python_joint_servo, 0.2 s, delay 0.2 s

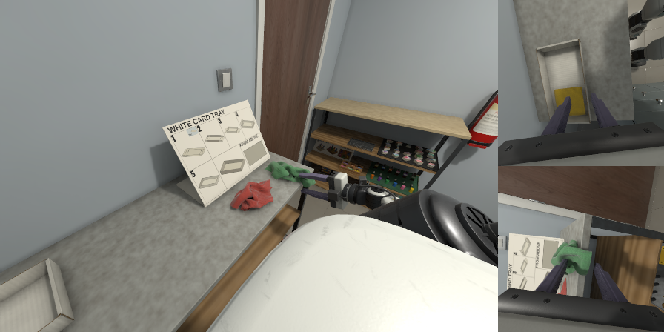R joints 117 146 -129 96 -33 29 -4, 284 -644 890, 93 -12 -34, -34 5 -94, 66. L joints 111 57 -99 107 -82 86 -41, 478 259 1053, 18 -6 -98, -98 1 -18, 50. Torso joints 387. Base. Head -52 36. Camera 125 -69 1372, 51 -64 -58, -78 -62 0
right.servo_j([2.049, 2.556, -2.259, 1.670, -0.574, 0.512, -0.065])
right.gripper.move(0.066)
left.servo_j([1.939, 0.993, -1.726, 1.867, -1.435, 1.497, -0.721])
left.gripper.move(0.050)
torso.move(0.387)
base.move(0.000, 0.000, 0.000)
head.move(-0.900, 0.620)

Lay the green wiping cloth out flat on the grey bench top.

right.servo_j([2.013, 2.564, -2.257, 1.728, -0.557, 0.450, -0.057])
right.gripper.move(0.060)
left.servo_j([1.938, 0.993, -1.727, 1.868, -1.436, 1.496, -0.721])
head.move(-0.898, 0.621)
